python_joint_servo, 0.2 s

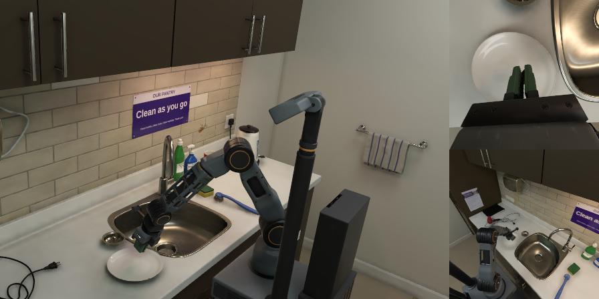R joints -38 26 114 -35 24 69, 462 259 967, 41 2 -91, -1 -100 -3, 7. Torso joints 542. Camera -461 1254 1888, 49 -80 -36, -82 -56 11
arm.servo_j([-0.664, 0.449, 1.991, -0.616, 0.421, 1.210])
arm.gripper.move(0.007)
torso.move(0.542)

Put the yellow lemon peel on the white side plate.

arm.servo_j([-0.717, 0.522, 1.939, -0.604, 0.397, 1.143])
arm.gripper.move(0.008)
